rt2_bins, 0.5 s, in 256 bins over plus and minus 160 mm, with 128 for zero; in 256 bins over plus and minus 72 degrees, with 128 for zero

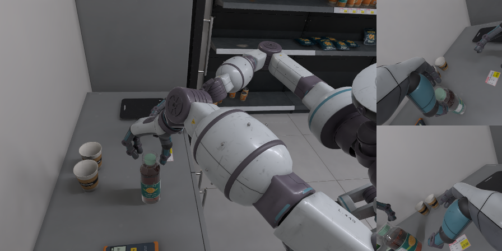R 758 -265 1026, 46 78 -42, 86 -50 1, 95, tips 21 0 153, 30 116 155, 5 116 155. L 819 -54 1079, 0 0 -100, -87 50 0, 62, tips 21 -16 153, 30 -98 155, 6 -98 154. Camera 815 488 1618, -15 -77 -62, -99 13 7

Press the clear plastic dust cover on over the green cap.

0 128 128 128 128 128 128 51 128 128 128 128 128 128 128 128 128 112 139 193 128 128 128 93 128 130 128 129 125 128 128 125 128
